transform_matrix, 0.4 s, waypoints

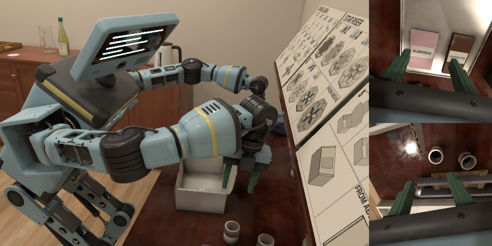R 626 -230 195, -10 -1 -99, 99 11 -10, 56. L 672 383 75, 0 0 -100, -100 -9 0, 66. Base. Camera 609 -874 669, -18 88 -43, 98 22 4
right matrix: -0.108 0.989 -0.102 0.626 0.994 0.108 -0.007 -0.230 0.004 -0.102 -0.995 0.195; gripper: 0.056
left matrix: 0.093 -0.996 0.000 0.672 -0.996 -0.093 -0.004 0.383 0.004 0.000 -1.000 0.075; gripper: 0.066
base: 0.000 0.000 0.000

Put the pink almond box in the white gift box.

right matrix: -0.108 0.989 -0.102 0.626 0.994 0.108 -0.006 -0.230 0.005 -0.103 -0.995 0.195
left matrix: 0.128 -0.992 0.000 0.685 -0.992 -0.128 -0.004 0.396 0.004 0.000 -1.000 0.063
